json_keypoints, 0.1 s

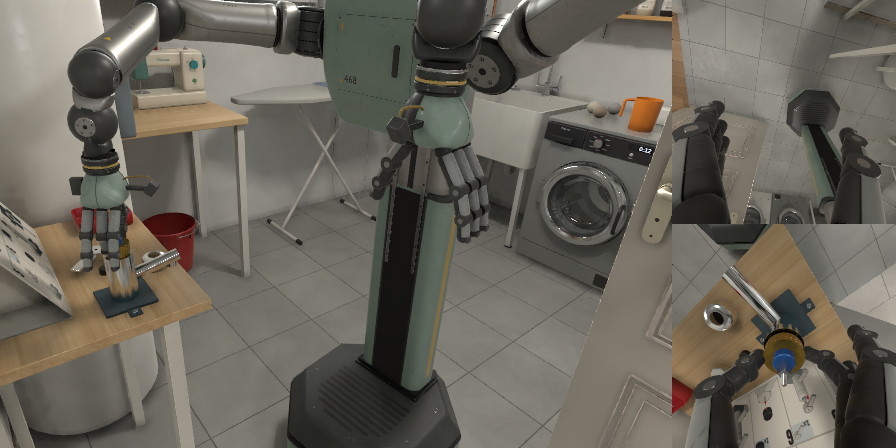R 620 -207 130, 0 0 -100, 66 75 0, 40, tips 0 -29 144, 23 78 145, 0 28 146, -23 78 145. L 423 332 332, 0 0 -100, 0 -100 0, 126, tips 0 76 145, 23 -74 147, 0 -74 147, -23 -74 147. Base. Camera 913 622 573, -67 -60 -44, -68 73 5
{"right": {"points": [620.4, -207.0, 249.6, 600.7, -229.1, 129.5, 640.3, -184.3, 129.6], "thumb": [0.0, -29.5, 144.2], "index": [23.0, 77.6, 144.9], "middle": [0.0, 28.0, 146.3], "ring": [-23.0, 77.7, 145.0]}, "left": {"points": [422.9, 332.4, 451.9, 422.6, 259.4, 331.8, 422.7, 405.5, 331.9], "thumb": [0.0, 75.7, 144.9], "index": [23.0, -74.1, 146.5], "middle": [0.0, -74.1, 146.5], "ring": [-23.0, -74.1, 146.5]}, "base": [0.0, 0.0, 0.000]}

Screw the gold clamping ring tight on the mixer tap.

{"right": {"points": [620.3, -206.3, 249.8, 602.0, -219.4, 129.8, 638.5, -192.9, 129.8], "thumb": [0.0, -3.0, 135.2], "index": [23.0, 77.4, 145.0], "middle": [0.0, -11.2, 129.2], "ring": [-23.0, 77.3, 145.2]}, "left": {"points": [422.6, 332.5, 451.5, 422.2, 259.6, 331.5, 422.3, 405.7, 331.6]}, "base": [-0.1, 0.0, 0.000]}
